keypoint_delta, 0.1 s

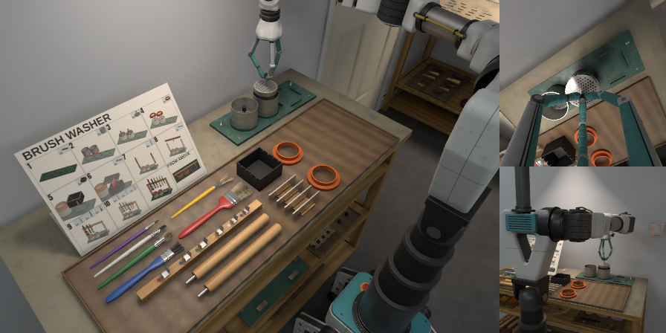R 70 696 1110, 0 100 0, 96 0 -29, 8, tips 0 -11 198, 9 6 198, -8 5 199. Base. Camera 851, 1 72 70, 100 -2 0

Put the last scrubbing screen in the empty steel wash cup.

R501507500509500497492500502t500512496i485491494m517491493
